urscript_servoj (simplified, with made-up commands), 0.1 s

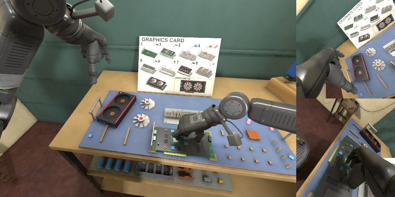R joints 97 45 -102 106 109 -47 -39, 440 -82 37, 0 0 -100, 1 100 0, 10, tips 18 29 106, 18 64 107, 6 43 74, -10 41 66, -21 39 60. L joints 92 41 -41 111 65 -115 51, 488 209 303, 0 0 -100, -100 0 0, 72, tips 15 12 123, 16 -105 124, 6 -43 75, -10 -40 68, -22 -38 64. Torso joints 204. Base. Camera 148 13 514, 73 12 -68, 14 -99 -2
right: servoj([1.7004, 0.7799, -1.7730, 1.8531, 1.9049, -0.8239, -0.6745])
right: rq_move(228)
right: set_thumb([0.018, 0.029, 0.106])
right: set_index([0.018, 0.064, 0.107])
right: set_middle([0.006, 0.043, 0.074])
right: set_ring([-0.010, 0.041, 0.066])
right: set_little([-0.021, 0.039, 0.060])
left: servoj([1.6082, 0.7119, -0.7203, 1.9400, 1.1337, -2.0154, 0.8902])
left: rq_move(65)
left: set_thumb([0.015, 0.012, 0.123])
left: set_index([0.016, -0.105, 0.124])
left: set_middle([0.006, -0.043, 0.075])
left: set_ring([-0.010, -0.040, 0.068])
left: set_little([-0.022, -0.038, 0.064])
set_torso([0.204])
set_base([0.000, 0.000, 0.0000])

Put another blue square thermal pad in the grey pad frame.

right: servoj([1.7021, 0.7804, -1.7721, 1.8541, 1.9057, -0.8254, -0.6735])
right: set_thumb([0.017, 0.029, 0.106])
right: set_middle([0.006, 0.044, 0.073])
left: servoj([1.6127, 0.7113, -0.7186, 1.9374, 1.1368, -2.0186, 0.8889])
left: rq_move(68)
left: set_thumb([0.015, 0.010, 0.124])
left: set_index([0.015, -0.103, 0.124])
left: set_ring([-0.010, -0.040, 0.067])
left: set_little([-0.021, -0.039, 0.060])
set_base([0.000, 0.000, 0.0001])
